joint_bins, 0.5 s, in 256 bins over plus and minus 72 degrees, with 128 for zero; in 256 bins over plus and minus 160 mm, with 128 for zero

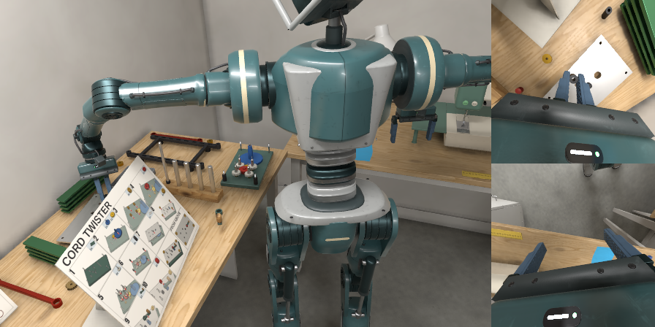R joints 67 88 -94 135 -110 72 -130, 273 -332 149, 0 0 -100, 0 100 0, 110. L joints 63 102 -106 73 105 -69 -17, 127 678 108, -29 -9 -95, -30 95 0, 14. Torso joints 485. Base. Camera -903 210 869, 84 2 -55, -3 -100 -7

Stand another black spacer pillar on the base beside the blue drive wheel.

128 128 128 128 128 128 128 255 132 111 142 114 124 119 134 27 128 128 128 128
